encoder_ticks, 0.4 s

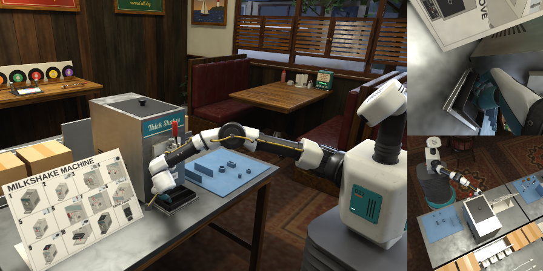R joints -57 134 50 -75 66 -120, 414 -655 23, -58 -10 -81, 21 -98 -3, 2, tips 16 38 124, 23 55 125, 7 54 124, -10 43 56, -22 42 51. Torso joints 217. Base. Camera 956 312 759, -56 -75 -36, -81 59 3
1398,3568,2622,1191,2793,682,2,16,38,124,23,55,125,7,54,124,-10,43,56,-22,42,51,217,0,0,2048

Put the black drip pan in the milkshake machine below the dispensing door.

1393,3569,2619,1194,2792,682,0,19,72,107,22,42,120,4,37,114,-10,43,55,-21,41,52,217,0,0,2048
